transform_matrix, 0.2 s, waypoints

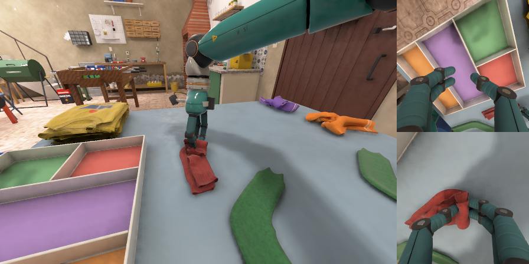R 537 -101 18, -14 9 -99, 83 -54 -17, 16, tips 0 -16 144, 12 16 145, -12 16 145. L 420 241 143, 0 0 -100, 87 -50 0, 27, tips 0 23 146, 12 -22 147, -12 -22 147. Base. Head -14 29. Camera 196 -23 243, 85 -22 -48, -25 -97 0
right matrix: 0.544 0.827 -0.140 0.537 0.839 -0.537 0.090 -0.101 -0.001 -0.166 -0.986 0.018; gripper: 0.016; thumb: 0.000 -0.016 0.144; index: 0.012 0.016 0.145; middle: -0.012 0.016 0.145
left matrix: 0.498 0.867 -0.002 0.420 0.867 -0.498 -0.002 0.241 -0.003 -0.001 -1.000 0.143; gripper: 0.027; thumb: 0.000 0.023 0.146; index: 0.012 -0.022 0.147; middle: -0.012 -0.022 0.147
base: 0.000 0.000 0.000
head: -0.251 0.498

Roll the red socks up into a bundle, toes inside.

right matrix: 0.545 0.827 -0.137 0.535 0.838 -0.538 0.088 -0.100 -0.001 -0.163 -0.987 0.017; gripper: 0.008; thumb: 0.000 -0.012 0.143; index: 0.012 0.013 0.145; middle: -0.012 0.014 0.145
left index: 0.012 -0.022 0.146
